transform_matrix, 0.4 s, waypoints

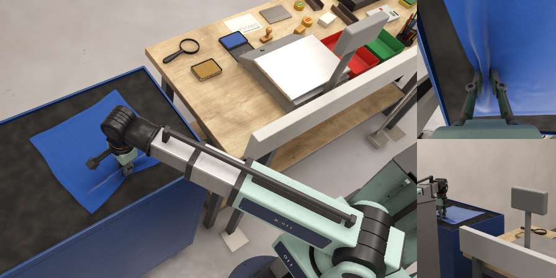R 390 -545 99, 0 0 -100, 18 -98 0, 19. Base. Camera 580 -17 1117, -38 -40 -83, -83 54 12
matrix: 0.984 0.175 0.004 0.390 0.175 -0.984 -0.003 -0.545 0.004 0.004 -1.000 0.099; gripper: 0.019
base: 0.000 0.000 0.000

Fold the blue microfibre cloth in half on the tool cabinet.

matrix: 0.985 0.175 0.004 0.392 0.175 -0.985 -0.003 -0.550 0.003 0.003 -1.000 0.096; gripper: 0.014
